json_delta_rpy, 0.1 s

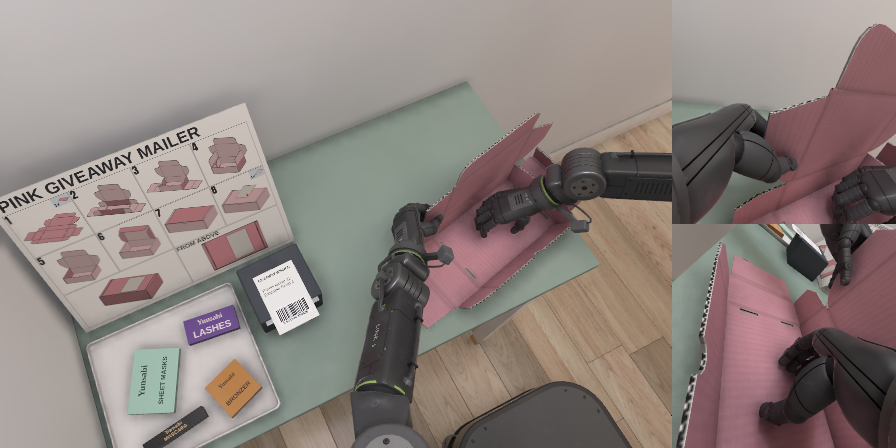R 532 24 795, -4 3 -100, 37 93 1, 47, tips 13 8 104, 18 68 105, 4 68 105, -11 69 102, -23 71 92. L 584 156 891, 11 -84 -54, -99 -9 -7, 0, tips 12 -33 104, 17 -43 105, 4 -42 105, -10 -41 101, -24 -40 92. Base. Camera 296 489 1738, 38 -17 -91, -43 -90 0

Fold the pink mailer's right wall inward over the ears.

{"right": {"grip": 0.54, "thumb": {"thumb_x": 0.0, "thumb_y": 1.4, "thumb_z": 0.4}}, "left": {"position": {"x": 6.8, "y": 1.8, "z": -0.4}, "rotation": {"roll": -0.4, "pitch": 1.4, "yaw": 0.0}, "thumb": {"thumb_x": -0.5, "thumb_y": 15.1, "thumb_z": 7.5}, "index": {"index_x": 0.4, "index_y": -10.5, "index_z": 5.5}, "middle": {"middle_x": -0.6, "middle_y": -6.0, "middle_z": 3.5}, "ring": {"ring_x": -0.4, "ring_y": -1.5, "ring_z": 0.1}}}
